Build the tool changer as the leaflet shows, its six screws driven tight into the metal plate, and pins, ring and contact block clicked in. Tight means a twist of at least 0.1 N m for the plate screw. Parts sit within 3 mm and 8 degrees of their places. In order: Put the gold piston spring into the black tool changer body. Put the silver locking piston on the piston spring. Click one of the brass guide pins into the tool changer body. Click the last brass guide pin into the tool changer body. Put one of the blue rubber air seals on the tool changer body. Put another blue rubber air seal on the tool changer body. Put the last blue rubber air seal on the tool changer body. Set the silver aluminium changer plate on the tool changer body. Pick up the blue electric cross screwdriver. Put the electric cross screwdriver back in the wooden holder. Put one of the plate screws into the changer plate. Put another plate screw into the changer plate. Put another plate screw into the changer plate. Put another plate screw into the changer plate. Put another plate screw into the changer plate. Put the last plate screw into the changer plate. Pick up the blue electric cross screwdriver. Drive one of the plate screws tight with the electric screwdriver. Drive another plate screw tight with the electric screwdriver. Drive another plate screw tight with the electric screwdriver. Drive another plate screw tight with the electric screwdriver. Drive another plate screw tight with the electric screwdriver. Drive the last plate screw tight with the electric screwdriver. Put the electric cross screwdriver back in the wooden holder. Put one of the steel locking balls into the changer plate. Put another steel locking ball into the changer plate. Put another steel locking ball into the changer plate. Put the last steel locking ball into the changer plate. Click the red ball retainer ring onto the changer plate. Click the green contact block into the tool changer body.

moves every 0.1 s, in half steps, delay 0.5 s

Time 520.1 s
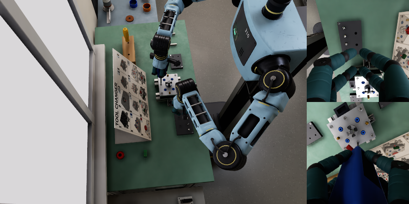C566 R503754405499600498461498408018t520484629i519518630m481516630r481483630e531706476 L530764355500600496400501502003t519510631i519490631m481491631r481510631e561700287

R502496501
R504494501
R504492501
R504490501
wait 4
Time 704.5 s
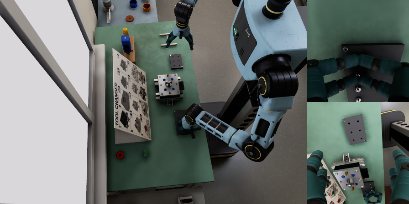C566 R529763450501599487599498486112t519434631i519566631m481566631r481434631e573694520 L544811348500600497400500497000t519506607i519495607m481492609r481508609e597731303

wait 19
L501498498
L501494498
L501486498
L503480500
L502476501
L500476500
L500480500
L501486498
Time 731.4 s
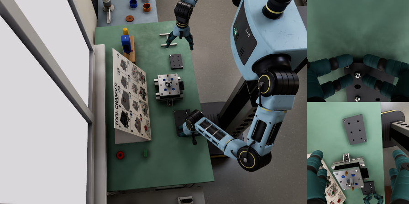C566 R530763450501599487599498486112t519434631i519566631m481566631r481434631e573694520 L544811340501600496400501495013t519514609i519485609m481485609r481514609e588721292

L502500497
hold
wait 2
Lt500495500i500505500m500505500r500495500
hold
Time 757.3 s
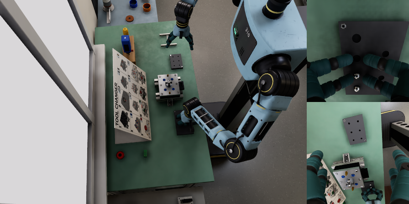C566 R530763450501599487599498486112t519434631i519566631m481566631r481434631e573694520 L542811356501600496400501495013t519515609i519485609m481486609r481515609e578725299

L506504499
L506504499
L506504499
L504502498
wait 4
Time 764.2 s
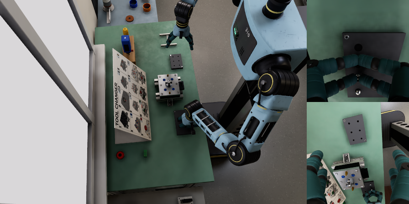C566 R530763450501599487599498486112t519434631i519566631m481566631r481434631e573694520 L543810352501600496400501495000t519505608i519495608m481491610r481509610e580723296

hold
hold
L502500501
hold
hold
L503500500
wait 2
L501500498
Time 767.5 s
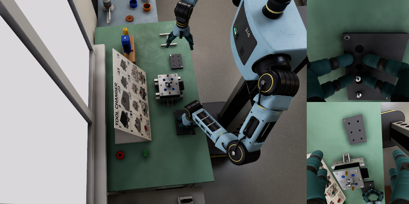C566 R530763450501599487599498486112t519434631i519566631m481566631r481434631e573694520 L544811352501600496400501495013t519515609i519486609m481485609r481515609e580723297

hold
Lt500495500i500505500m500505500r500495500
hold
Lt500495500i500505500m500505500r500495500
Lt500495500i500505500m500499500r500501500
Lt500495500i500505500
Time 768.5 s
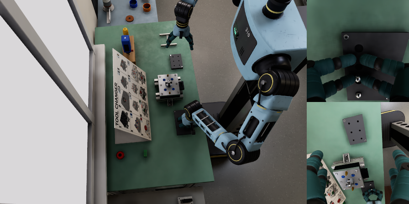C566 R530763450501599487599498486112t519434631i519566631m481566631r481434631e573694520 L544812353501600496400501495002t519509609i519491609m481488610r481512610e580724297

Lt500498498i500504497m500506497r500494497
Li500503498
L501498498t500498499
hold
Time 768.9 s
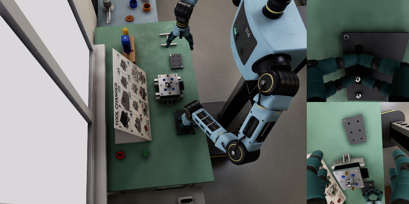C566 R530763450501599487599498486112t519434631i519566631m481566631r481434631e573694520 L544812353501600496400501495000t519507609i519493609m481488609r481512609e580724297

L501496498
L501492498
L500490500
L502490501
hold
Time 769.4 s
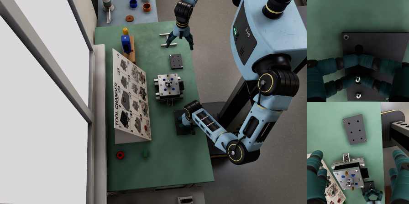C566 R530763450501599487599498486112t519434631i519566631m481566631r481434631e573694520 L544812353501600496400501495000t519506608i519494608m481489609r481511609e580724297

L500496500
hold
hold
hold
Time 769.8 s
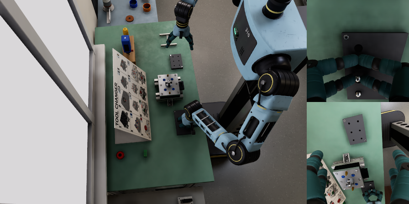C566 R530763450501599487599498486112t519434631i519566631m481566631r481434631e573694520 L543811353501600496400501495000t519506608i519494608m481489609r481511609e580723296

L503496500
L502490497
L502482497
L501476498
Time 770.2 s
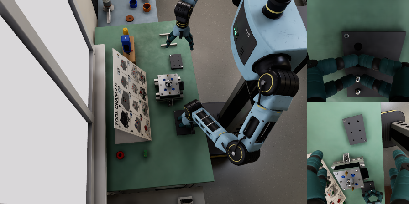C566 R530763450501599487599498486112t519434631i519566631m481566631r481434631e573694520 L543810353501600496400501495000t519506608i519494608m481489609r481511609e580723296

L502470501
L502468504
L501466506
L500466507
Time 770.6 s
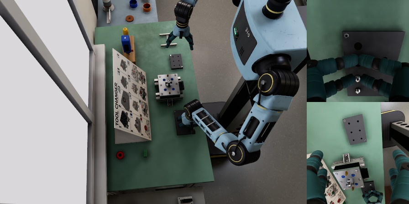C566 R530763450501599487599498486112t519434631i519566631m481566631r481434631e573694520 L543808352501600496400501495000t519506608i519494608m481489609r481511609e580723296

L498468509500502500500
L496470512500506500500
L495472514500514500500
L494474515500520500500
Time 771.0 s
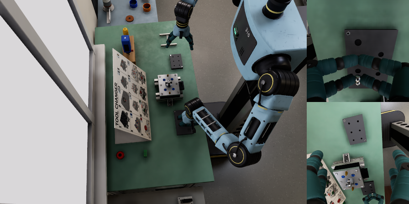C566 R530763450501599487599498486112t519434631i519566631m481566631r481434631e573694520 L543803353501600496400500495000t519506608i519494608m481489609r481511609e580721294

L494476515500524500500
L495476516500526500500
L494476518500526500500
L493478520500526500500
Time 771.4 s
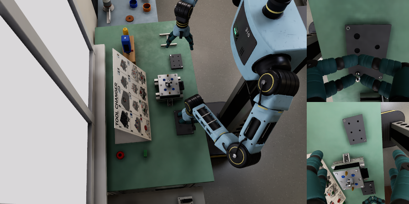C566 R530763450501599487599498486112t519434631i519566631m481566631r481434631e573694520 L542797355500600496400500500000t519506608i519494608m481489609r481511609e578720294

L492480521500524500500
L492482521500524500500
L492482521500526500500
L490480520500526500500
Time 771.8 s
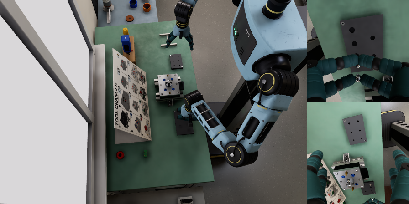C566 R530763450501599487599498486112t519434631i519566631m481566631r481434631e573694520 L541793358500600496401500515000t519506608i519494608m481489609r481511609e576720295

L489480522500526500500
L489482522500524500500
L489484522500524500500
L489486524500526500500
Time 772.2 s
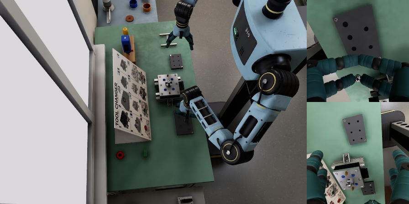C566 R530763450501599487599498486112t519434631i519566631m481566631r481434631e573694520 L539790361499600496404501528000t519506608i519494608m481489609r481511609e572720296

L489486524500526500500
L490488527500526500500
L490488527502524501500
L491488528502524501500
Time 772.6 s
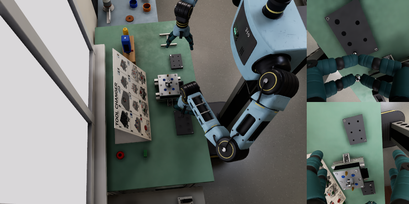C566 R530763450501599487599498486112t519434631i519566631m481566631r481434631e573694520 L536787365499600496409501542000t519506608i519494608m481489609r481511609e568720299

L491488526500526500500
L489488524500526500500
L488490523500526500500
L486492525500524500500
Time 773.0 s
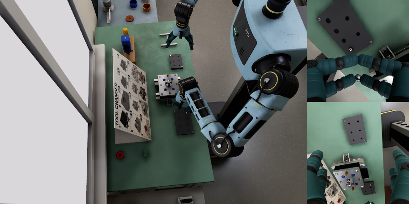C566 R530763450501599487599498486112t519434631i519566631m481566631r481434631e573694520 L534785369498600496417501556000t519506608i519494608m481489609r481511609e564720302

L488496526500524500500
L488496526502526501500
L486498525502526501500
L486498525502526501500
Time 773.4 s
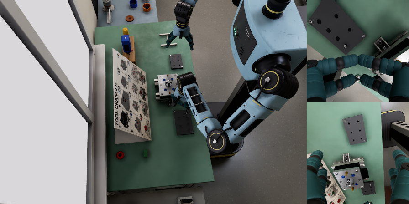C566 R530763450501599487599498486112t519434631i519566631m481566631r481434631e573694520 L532783374498600496427501568000t519506608i519494608m481489609r481511609e561720306

L486498525500524500500
L488498526500526500500
L486498525500526500500
L488498523500526500500
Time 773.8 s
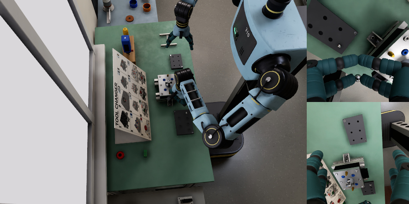C566 R530763450501599487599498486112t519434631i519566631m481566631r481434631e573694520 L529783378497600497438501579000t519506608i519494608m481489609r481511609e557720310

L488500523502524501500
L488498523502524501500
L488500526502524501500
L488500526500526500500
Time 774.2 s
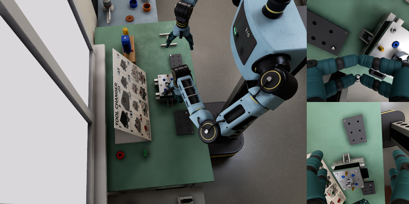C566 R530763450501599487599498486112t519434631i519566631m481566631r481434631e573694520 L526783383497600497451501587000t519506608i519494608m481489609r481511609e553719315

L488500526500526500500
L486498525500526500500
L485500524502524501500
L484500525502526501500
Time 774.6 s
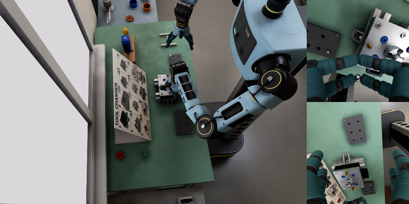C566 R530763450501599487599498486112t519434631i519566631m481566631r481434631e573694520 L523783387497600498465501594000t519506608i519494608m481489609r481511609e551718319

L484500525502526501500
L486500525500524500500
L488500526
L487502528
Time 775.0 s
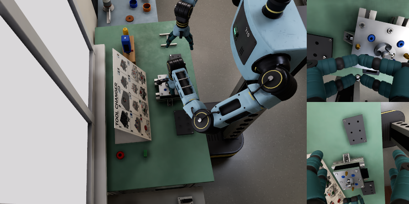C566 R530763450501599487599498486112t519434631i519566631m481566631r481434631e573694520 L520783392497600498480501598000t519506608i519494608m481489609r481511609e548717324

L488504526502502501500
L491504526
L493504520
L496504515
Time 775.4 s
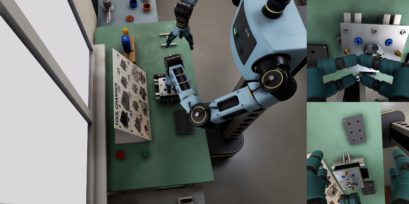C566 R530763450501599487599498486112t519434631i519566631m481566631r481434631e573694520 L517783397497600499494501600000t519506608i519494608m481489609r481511609e545716329

L498504509
L501502506
hold
L503500500
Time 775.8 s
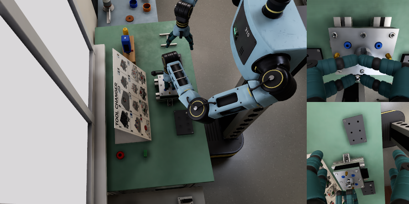C566 R530763450501599487599498486112t519434631i519566631m481566631r481434631e573694520 L515784402497600499495501600000t519506608i519494608m481489609r481511609e545716335

hold
hold
hold
L502500497
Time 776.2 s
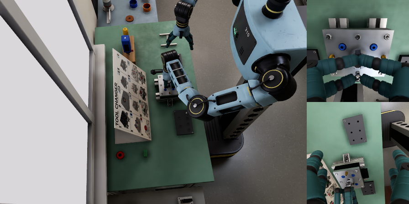C566 R530763450501599487599498486112t519434631i519566631m481566631r481434631e573694520 L514785403496600499495500600000t519506608i519494608m481489609r481511609e544716336

L504502498
L503506500
L503510500
L501512498
L502514497
L502512497
L502510497
L502506497
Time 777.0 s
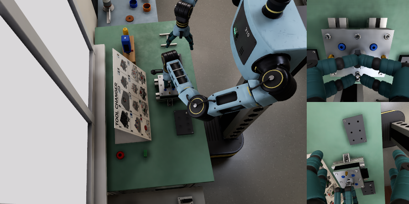C566 R530763450501599487599498486112t519434631i519566631m481566631r481434631e573694520 L514786403496600499495500600000t519506608i519494608m481489609r481511609e545716337

L502504497
L504504498
hold
L503500500
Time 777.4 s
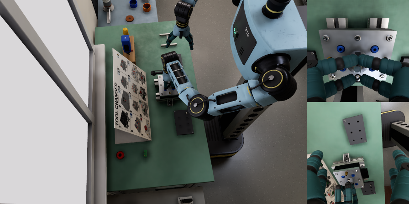C566 R530763450501599487599498486112t519434631i519566631m481566631r481434631e573694520 L514788403496600499495501600000t519506608i519494608m481489609r481511609e545717337

hold
hold
hold
hold
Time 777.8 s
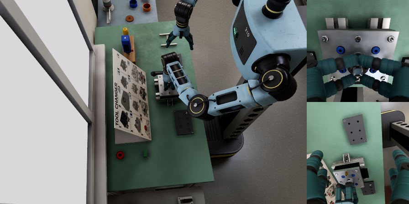C566 R530763450501599487599498486112t519434631i519566631m481566631r481434631e573694520 L514789403496600499495500600000t519506608i519494608m481489609r481511609e545717337

L502498497
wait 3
L500500497
hold
L500500497
L500500497
hold
hold
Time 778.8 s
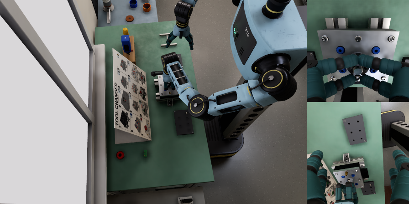C566 R530763450501599487599498486112t519434631i519566631m481566631r481434631e573694520 L514789403496600499495500600000t519506608i519494608m481489609r481511609e545717337

hold
Lt500499500i500502499m500505498r500495498
Lt500503500i500498500m500502499r500498499
Lt500506501i500494501m500498500r500502500
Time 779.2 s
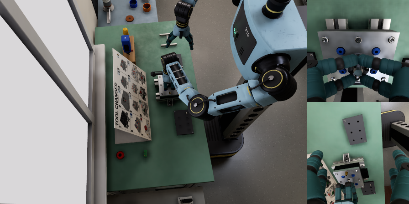C566 R530763450501599487599498486112t519434631i519566631m481566631r481434631e573694520 L514789403496600499495500600000t519506608i519494608m481489609r481511609e545717337

Lt500507501i500493501m500497500r500503500
Li500494501m500497499
hold
Lm500499500
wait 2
Lm500501500
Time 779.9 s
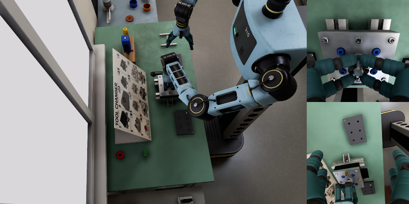C566 R530763450501599487599498486112t519434631i519566631m481566631r481434631e573694520 L514789403496600499495500600008t519512609i519489609m481487610r481513609e545717337

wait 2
L501490498t500501500i500499500m500499500
L504478498m500499500
L507458490
L514446481500498500500
L518454469500486500500
L526472462500470500500
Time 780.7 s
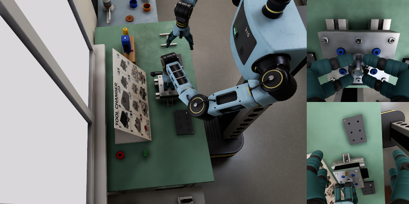C566 R530763450501599487599498486112t519434631i519566631m481566631r481434631e573694520 L514789403496600499495500600011t519514609i519486609m481486609r481514610e545717337

L528488459500460500500
L531496456498456499500
L529498454498456499500
L526500455498456499500
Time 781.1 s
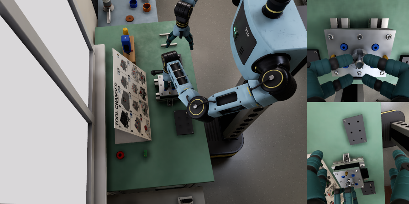C566 R529763450501599487599498486112t519434631i519566631m481566631r481434631e573694520 L515782401496600500494500600013t519515609i519485609m481485609r481514610e544715332

L528502456500456500500
L528502456500456500500
L531502456500456500500
L530500457501454498500
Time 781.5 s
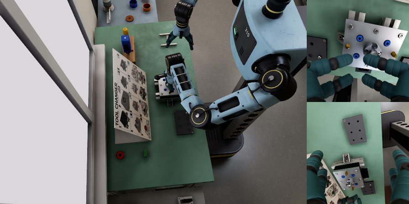C566 R530763450501599487599498486112t519434631i519566631m481566631r481434631e573694520 L520780394496600499471500596013t519515609i519485609m481485609r481514610e547717324

L530502457500454500500
L530502457498456499500
L531504458498456499500
L531508458498456499500
